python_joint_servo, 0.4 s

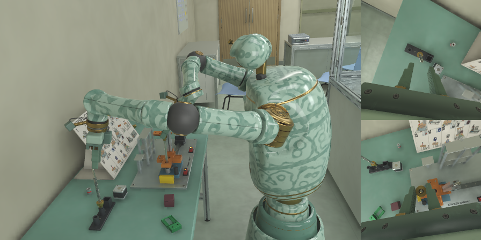R joints 130 -2 -99 101 -132 100 72, 499 81 212, 58 0 -82, 1 -100 1, 23. L joints 127 33 -112 59 -106 99 5, 683 315 219, 20 4 -98, 22 -98 0, 32. Torso joints 214. Base. Camera 234 1140 704, 17 -91 -37, -99 -15 -8
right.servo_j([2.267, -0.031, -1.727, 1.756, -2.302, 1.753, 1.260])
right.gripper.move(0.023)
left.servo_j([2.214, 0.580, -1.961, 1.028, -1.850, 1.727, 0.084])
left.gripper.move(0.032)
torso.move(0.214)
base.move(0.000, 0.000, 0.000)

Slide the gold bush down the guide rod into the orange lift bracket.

right.servo_j([2.182, -0.053, -1.800, 1.786, -2.394, 1.713, 1.358])
right.gripper.move(0.018)
